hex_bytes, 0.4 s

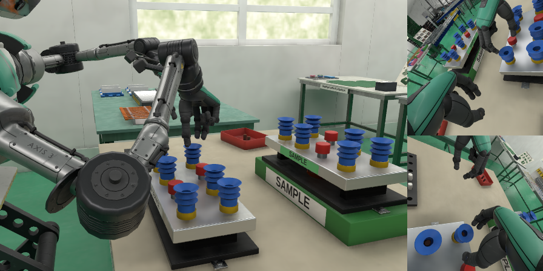R -22 223 822, -1 100 -1, 40 1 92, 56, tips 15 11 125, 23 82 126, 7 82 125, -10 40 65, -21 40 59. L -66 208 1009, 6 100 -3, -87 7 49, 24, tips 15 -27 125, 23 -66 125, 6 -67 125, -10 -40 66, -22 -39 59. Base. Camera 373, 0 26 97, 100 0 0

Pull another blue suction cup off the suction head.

87C8879937F68047996A18008008008008008008008008008008008008057F4812800800800800800800BFF800800800800800800800800800800800800800800800800800800
